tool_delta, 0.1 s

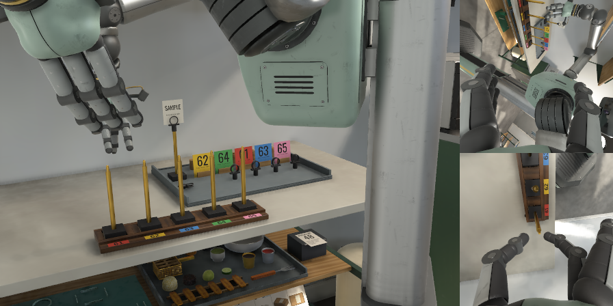R -294 282 1118, 1 100 -8, 40 -8 -92, 24, tips 0 -22 145, 23 100 131, 0 20 146, -23 99 132. L -133 32 529, 18 47 86, -9 -87 49, 126, tips 0 76 145, 23 -74 147, 0 -74 147, -23 -74 147. Base. Camera 527, -1 27 96, 100 3 0

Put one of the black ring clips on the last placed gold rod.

R531481497502500500507t500496500i500502498m500503500r500503498 L500501501500500500500i500500500m500500500r500500500 B500500500
